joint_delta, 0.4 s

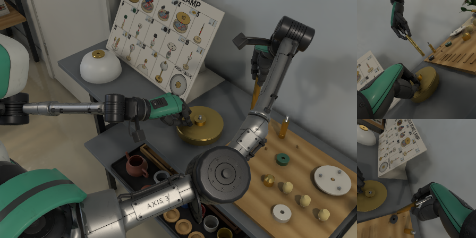R joints 98 31 -56 50 83 -81 -28, 693 -226 178, 0 -1 -100, 73 68 0, 9, tips 16 35 124, 24 60 126, 6 59 125, -10 41 57, -21 41 52. L joints 55 20 -62 107 3 -57 49, 561 -93 23, 45 -24 -86, -77 40 -51, 0, tips 12 -51 120, 17 -57 127, 7 -44 69, -10 -42 61, -21 -40 56. Torso joints 197. Base. Camera -13 -540 770, 55 45 -71, 64 -77 1

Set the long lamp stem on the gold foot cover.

R484490526551556439413491t502518494i498490497m500491496r499501499l500500500 L497495494473502510499501t504503502i501515496m500500500r500500499l500500500 T499 B500500500
